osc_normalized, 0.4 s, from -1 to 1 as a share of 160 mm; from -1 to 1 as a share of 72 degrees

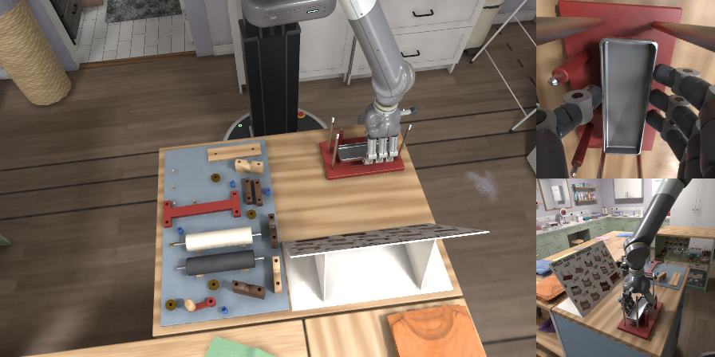R 562 187 68, -1 0 -100, 100 -7 -1, 51, tips 0 -38 176, 30 37 178, 0 37 178, -30 37 178. Base. Camera 1238 -231 1055, -54 7 -84, 20 98 -4

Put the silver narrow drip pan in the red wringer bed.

[-0.003, 0.001, -0.042, 0.000, 0.000, 0.000, 0.52, 0.000, 0.000, 0.000, 0.000, 0.000, 0.000, 0.000, 0.000, 0.000, 0.000, 0.000, 0.000, 0.000, 0.000, 0.000]
